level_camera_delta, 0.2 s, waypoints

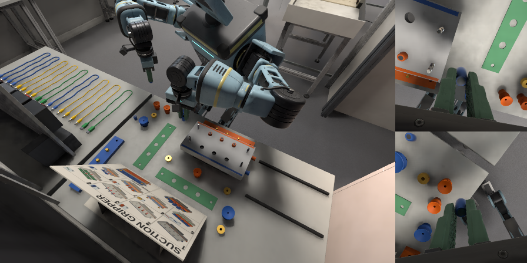R -203 555 695, -2 100 0, -29 -1 96, 14. L -37 554 466, 0 100 0, -92 0 40, 14. Base. Camera 729, 3 82 58, 100 -3 0

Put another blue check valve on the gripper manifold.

R500501499501500499493 L500500500500500500493 B505503521
